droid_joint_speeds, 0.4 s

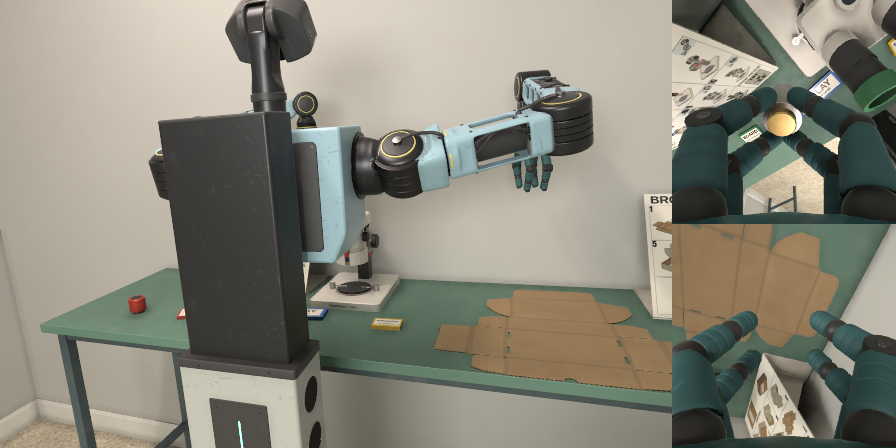R joints 133 76 -118 89 99 -104 -4, 441 -466 1099, 0 0 -100, 96 27 0, 40, tips 19 -28 131, 19 28 131, -19 28 131, -19 -28 131. L joints 103 31 -83 93 101 -103 111, 472 102 1105, 1 1 -100, -68 -73 -2, 7, tips 19 10 130, 19 -13 131, -19 -7 129, -19 6 129. Torso joints 701. Base. Camera -748 -400 1262, 92 33 -20, 32 -94 -7

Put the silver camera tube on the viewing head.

[0.00, 0.00, 0.00, 0.00, 0.00, 0.00, 0.00, 0.64, 0.000, 0.000, 0.000, 0.000, 0.000, 0.000, 0.000, 0.000, 0.000, 0.000, 0.000, 0.000, 0.17, -0.71, -0.06, -0.75, 0.04, 0.00, 0.71, 1.00, 0.000, 0.000, 0.000, 0.000, 0.000, 0.000, 0.000, 0.000, 0.000, 0.000, 0.000, 0.000, -0.001, 0.000, 0.000, 0.000]
